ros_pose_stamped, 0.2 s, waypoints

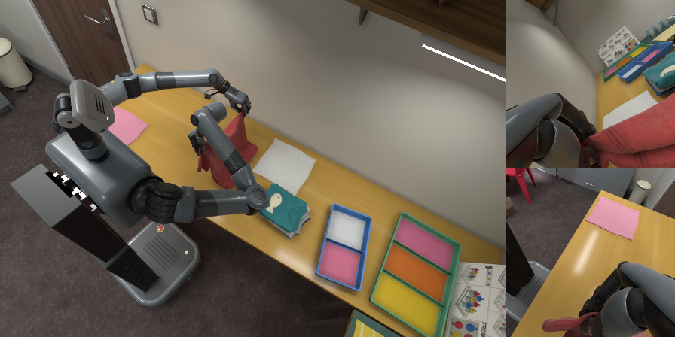R 385 -57 1082, -23 -40 -89, -9 92 -39, 0, tips 15 39 124, 24 50 125, 6 50 126, -13 48 121. L 701 -24 1043, 11 -32 -94, -31 89 -34, 0, tips 16 -45 121, 25 -59 124, 6 -58 124, -13 -54 121. Base. Camera -64 -559 2115, 45 24 -86, 63 -77 11
right_pose: {position: {x: 0.3847, y: -0.0565, z: 1.0820}, orientation: {x: 0.022, y: -0.971, z: 0.204, w: 0.121}}
right_gripper: {position: 0.0000}
right_thumb: {thumb_x: 0.0148, thumb_y: 0.0394, thumb_z: 0.1239}
right_index: {index_x: 0.0238, index_y: 0.0505, index_z: 0.1249}
right_middle: {middle_x: 0.0056, middle_y: 0.0503, middle_z: 0.1258}
right_ring: {ring_x: -0.0126, ring_y: 0.0476, ring_z: 0.1211}
left_pose: {position: {x: 0.7012, y: -0.0235, z: 1.0433}, orientation: {x: -0.164, y: 0.971, z: -0.172, w: 0.030}}
left_gripper: {position: 0.0000}
left_thumb: {thumb_x: 0.0164, thumb_y: -0.0445, thumb_z: 0.1206}
left_index: {index_x: 0.0246, index_y: -0.0593, index_z: 0.1244}
left_middle: {middle_x: 0.0056, middle_y: -0.0582, middle_z: 0.1237}
left_ring: {ring_x: -0.0132, ring_y: -0.0540, ring_z: 0.1209}
base: {forward: 0.0000, left: 0.0000, turn_left: 0.000}

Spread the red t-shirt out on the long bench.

right_pose: {position: {x: 0.3712, y: 0.0159, z: 1.0294}, orientation: {x: 0.024, y: -0.950, z: 0.297, w: 0.094}}
right_thumb: {thumb_x: 0.0229, thumb_y: 0.0789, thumb_z: 0.1023}
right_index: {index_x: 0.0218, index_y: 0.0258, index_z: 0.1120}
right_middle: {middle_x: 0.0056, middle_y: 0.0376, middle_z: 0.1186}
right_ring: {ring_x: -0.0130, ring_y: 0.0479, ring_z: 0.1209}
left_pose: {position: {x: 0.6886, y: 0.0363, z: 1.0024}, orientation: {x: -0.175, y: 0.969, z: -0.169, w: 0.032}}
left_thumb: {thumb_x: 0.0219, thumb_y: -0.0721, thumb_z: 0.1049}
left_index: {index_x: 0.0226, index_y: -0.0384, index_z: 0.1151}
left_middle: {middle_x: 0.0056, middle_y: -0.0497, middle_z: 0.1195}
left_ring: {ring_x: -0.0134, ring_y: -0.0549, ring_z: 0.1209}
base: {forward: -0.0002, left: 0.0000, turn_left: 0.000}
